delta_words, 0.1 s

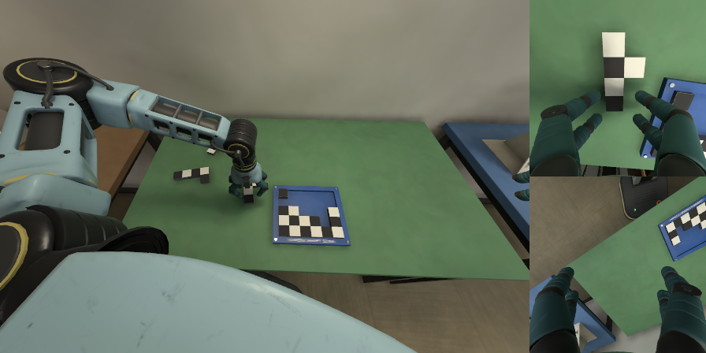R 453 229 100, -1 100 0, -83 -1 55, 112, tips 19 -66 131, 19 66 131, -19 66 131, -19 -66 131. L -50 496 281, 1 100 1, 99 -1 10, 44, tips 19 30 131, 19 -30 131, -19 -30 131, -19 30 131. Base. Head 21 56. Camera 552, 0 83 55, 100 0 0

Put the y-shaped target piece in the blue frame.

R right 0t500500500i500500500m500500500r500500500 L left 8 down 3 away 2 tipleft 1 close 1t500500500i500500500m500500500r500501500 B500500500
